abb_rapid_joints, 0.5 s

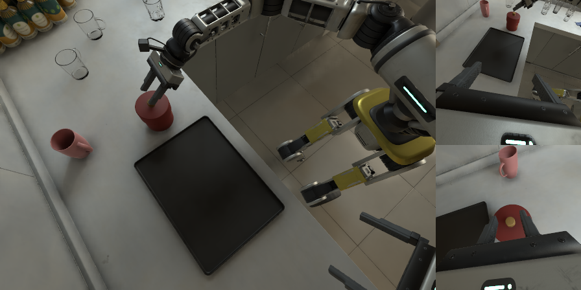R joints 87 52 -84 69 -101 45 11, 685 -351 954, 74 12 -66, 16 -99 -1, 48. L joints 46 56 -7 117 -78 84 -19, 423 201 1078, 39 -74 -55, -90 -42 -7, 110. Torso joints 329. Camera 634 76 1505, -13 -33 -94, -92 39 -1
T_ROB_R: MoveAbsJ [87.4,51.6,-83.6,69.1,-101.3,45.3,11.4], vmax, fine, tool0;
T_ROB_R: g_MoveTo 47.6;
T_ROB_L: MoveAbsJ [45.6,55.5,-6.7,117.2,-77.6,84.3,-18.5], vmax, fine, tool0;
T_ROB_L: g_MoveTo 110.0;
Set_torso [329.2];

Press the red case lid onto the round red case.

T_ROB_R: MoveAbsJ [91.5,65.2,-81.4,88.6,-102.7,52.9,17.9], vmax, fine, tool0;
